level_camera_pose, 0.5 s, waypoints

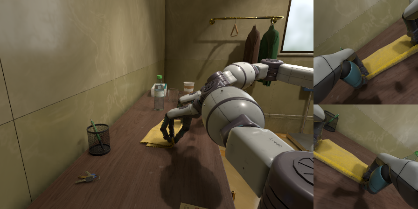R 140 355 930, -17 98 6, -93 -18 32, 0, tips 22 42 153, 32 62 155, 7 61 153. L 73 353 720, -16 98 7, 93 17 -32, 0, tips 13 -49 151, 27 -65 155, 5 -71 154. Camera 387, 0 28 96, 100 0 0
R535589482483598506407482532000t500500500i500500500m500500500 L518588430484598507593517468000t500500500i500500500m500500500

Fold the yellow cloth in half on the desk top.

R535589483484599506407483532026t499493499i497518499m499520501 L518589430484599506593517467026t508514502i503485499m501491501
